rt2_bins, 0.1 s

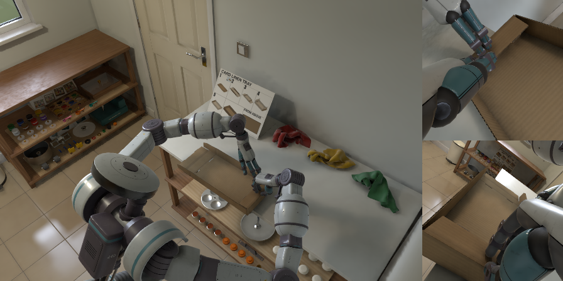R 712 -186 868, 1 14 -99, -5 99 14, 9, tips 23 49 149, 30 79 154, 6 78 153. L 789 -6 869, 4 14 -99, 19 97 15, 35, tips 73 -128 92, 38 -177 119, 6 -189 125. Base. Camera -144 -809 2293, 47 53 -71, 71 -70 -6

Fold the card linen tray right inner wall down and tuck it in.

0 128 128 128 128 128 128 209 128 128 128 128 128 128 128 128 128 128 128 125 128 128 128 179 128 128 128 128 128 128 128 128 128 128 128 128
